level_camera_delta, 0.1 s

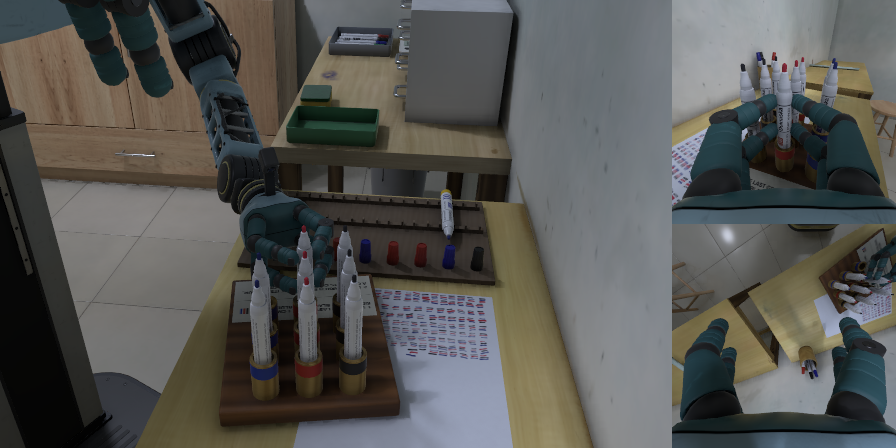R -151 104 292, 0 100 0, 55 0 84, 112, tips 19 -66 131, 19 66 131, -19 66 131, -19 -66 131. L -34 382 550, 39 0 -92, -92 0 -39, 11, tips 19 14 131, 19 -13 131, -19 -13 130, -19 14 131. Base. Camera 1241, 0 51 86, 100 0 0

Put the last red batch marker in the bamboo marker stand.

R500500500 L501503500500500500489t500490496i500516493m500517492r500483493 B500500500
